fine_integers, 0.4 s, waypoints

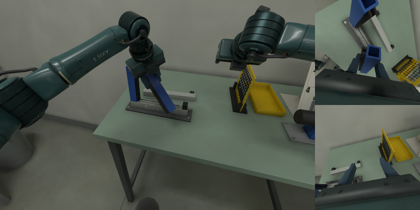R 570 -267 268, 77 -25 -59, -31 -95 0, 70. L 593 -14 185, 29 -21 -93, 41 -86 32, 40. Base. Camera 114 -5 478, 76 -4 -64, -6 -100 0
57012,-26702,26806,26550,-4225,13395,6983,59317,-1369,18502,27659,6641,3466,3985,0,0,0

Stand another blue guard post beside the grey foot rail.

56375,-30571,26877,26547,-4306,13232,6983,59967,-6507,20927,28073,3368,6705,2991,-11,20,3
